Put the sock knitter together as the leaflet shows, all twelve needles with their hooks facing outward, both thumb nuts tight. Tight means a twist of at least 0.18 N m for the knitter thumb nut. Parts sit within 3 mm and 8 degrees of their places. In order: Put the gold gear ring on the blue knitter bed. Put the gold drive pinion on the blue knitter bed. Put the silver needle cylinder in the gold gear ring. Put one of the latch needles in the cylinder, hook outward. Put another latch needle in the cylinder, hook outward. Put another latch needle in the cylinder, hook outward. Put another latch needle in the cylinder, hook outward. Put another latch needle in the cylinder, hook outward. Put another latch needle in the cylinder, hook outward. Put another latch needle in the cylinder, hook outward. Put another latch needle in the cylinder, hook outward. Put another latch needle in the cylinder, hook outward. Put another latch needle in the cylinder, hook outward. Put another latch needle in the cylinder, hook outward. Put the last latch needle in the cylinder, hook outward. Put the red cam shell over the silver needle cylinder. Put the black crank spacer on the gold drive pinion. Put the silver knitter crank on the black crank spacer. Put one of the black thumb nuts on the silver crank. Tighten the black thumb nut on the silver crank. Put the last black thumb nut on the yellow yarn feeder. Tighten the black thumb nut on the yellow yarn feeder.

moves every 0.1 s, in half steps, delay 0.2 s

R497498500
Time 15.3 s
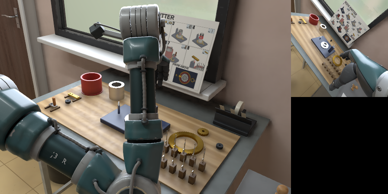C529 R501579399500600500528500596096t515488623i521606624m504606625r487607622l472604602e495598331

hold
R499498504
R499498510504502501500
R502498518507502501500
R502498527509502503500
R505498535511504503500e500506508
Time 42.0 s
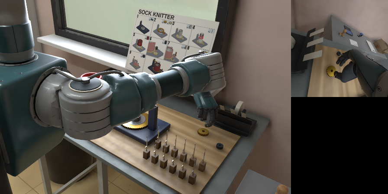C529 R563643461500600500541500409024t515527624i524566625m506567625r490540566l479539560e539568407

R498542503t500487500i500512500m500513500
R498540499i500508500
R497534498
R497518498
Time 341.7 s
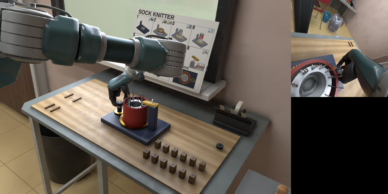C529 R475639485500600505400500494013t514522625i516557625m506545563r490543556l478542551e514562414

Rt501496500i499511500m500499503r500499502l500499501
R498500499t501497500i499511500m500500504r500498506l501498505
Rt501500500m500497506r500499504l500499503
Rt501503500m500500507r500497505l501498506
Rt501505500r500498504
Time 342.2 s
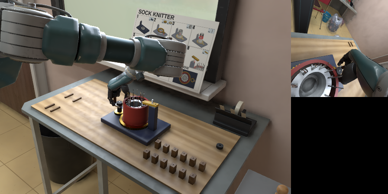C529 R475639485500600505400500494022t514518624i515566625m506544565r490542558l478541552e514562414

Rm500502506
Rm499501505r500500502l500500502
Rm499501506r500500502
Rt500501500
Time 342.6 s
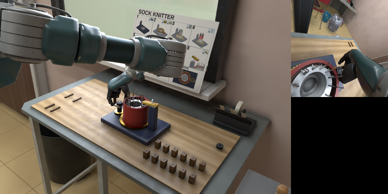C529 R475639485500600505400500494019t515522624i515570625m507543572r490539564l479539558e514562414

Rr500501501
Rr500501501
R496498500
Rm500500501
Rm501500500
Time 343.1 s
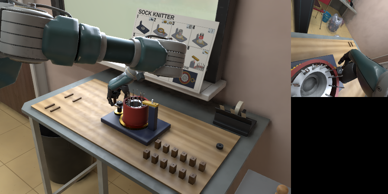C529 R475639485500600505400500494019t515523625i515570625m506544577r490540566l478539559e514562414

hold
Rt500501500m500500499
R496498502500498500500t500502500
R498498503500484500500m500500498
R500498507500468500500t500502499
R499498509498462499500
R497498508498472499500t499502499m500500499
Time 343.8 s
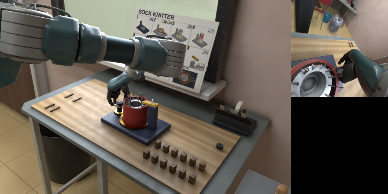C529 R475639485499600505401500490019t515523625i515570625m506544576r490540566l478539559e513562415

R497498508
R496498507
R497498508t498502500
Rm500499501
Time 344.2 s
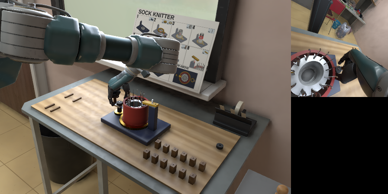C529 R475639486499600505404500471018t516523624i515570625m506544574r490540566l478539559e510562420

hold
hold
R498502503t501500500i500495500m500500501
R497502501
R498502499500500500500i500495500
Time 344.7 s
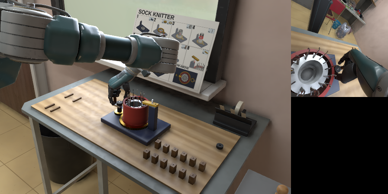C529 R475638487499600505404500471018t514524624i515570625m506543574r490540566l478539559e510562421

Ri500495500
Ri500495500
R497502498i501495500
R497502498501500498500t500503500i501496499
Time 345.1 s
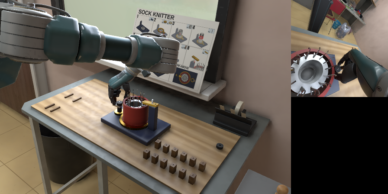C529 R475638487498600505404500471015t515523624i515564626m506543574r490540566l478539559e510562421

Rt501514497i502486495m500500498r500500498l501500499
R499502497t502525493i504477490m500500497r500500497l501500497
Rt503528490i505474488m500500497
Rm500500497r500500497
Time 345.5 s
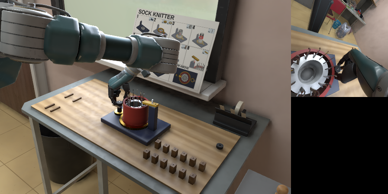C529 R475638487499600506405501470013t515524624i516561625m506543573r490540566l478539559e510562420

R498502499t503525492i503476490m500500497r500500497l501501498
R498502499t504526491i505475489m500500497l501501498
Rt505527491i505474488m500500497r500500497l500501498
Rt504527491m500500497l500500498
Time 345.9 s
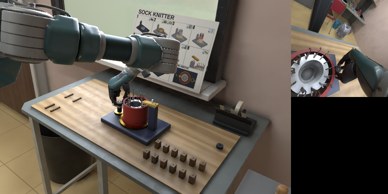C529 R475639487499600506405501470010t513526624i516560625m506544569r490540562l479539556e510562420

Rm500500497r500501497l500500498
hold
Rm500501497r500501498l500501498
R498504499
hold
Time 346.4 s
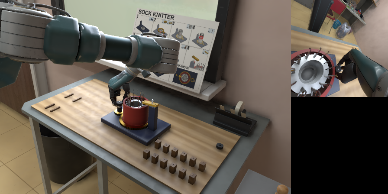C529 R475639487499600506404501470010t513526624i516560625m507544564r490541558l479540552e510562420

R497502498r500501499l500501499
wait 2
R498502499500504500500r499501499
R497502498500512500500
R497502498500520500500
R497502498500524500500
